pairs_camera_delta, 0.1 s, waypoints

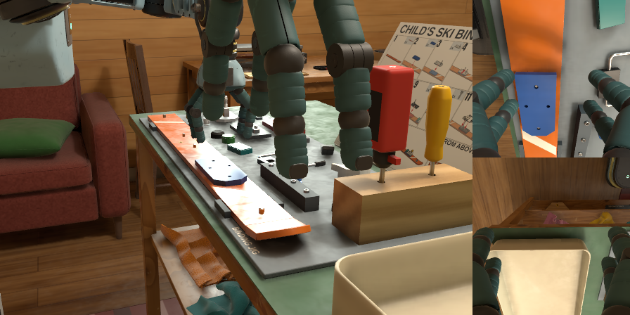R 23 -23 318, 0 95 30, -34 -29 90, 112, tips 19 -66 131, 19 66 131, -19 66 131, -19 -66 131. L -28 -49 954, 0 96 28, 94 -10 33, 74, tips 19 45 131, 19 -45 131, -19 -45 131, -19 45 131. Base. Camera 1140, 0 -95 -30

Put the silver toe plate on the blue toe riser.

R: position x=+0 y=+0 z=-1 rotation rx=-0.2 ry=+0.0 rz=+0.1 ring ring_x=+0 ring_y=+0 ring_z=+0 | L: position x=+0 y=-43 z=+70 rotation rx=+0.3 ry=-0.2 rz=+0.4 grip=+1 thumb thumb_x=+0 thumb_y=+0 thumb_z=+0 index index_x=+0 index_y=+0 index_z=+0 middle middle_x=+0 middle_y=+0 middle_z=+0 ring ring_x=+0 ring_y=+0 ring_z=+0 | base forward=+0 left=+0 turn_left=+0.0
